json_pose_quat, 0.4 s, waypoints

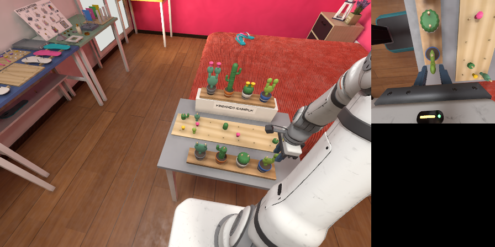R 385 -159 151, 0 0 -100, 100 -5 0, 30. Base. Camera 0 162 752, 63 10 -77, 16 -99 0
{"arm": {"position": [0.385, -0.159, 0.151], "rotation": [0.002, 0.724, 0.690, -0.001], "gripper": 0.030}, "base": [0.000, 0.000, 0.000]}

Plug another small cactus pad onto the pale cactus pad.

{"arm": {"position": [0.412, -0.126, 0.182]}}
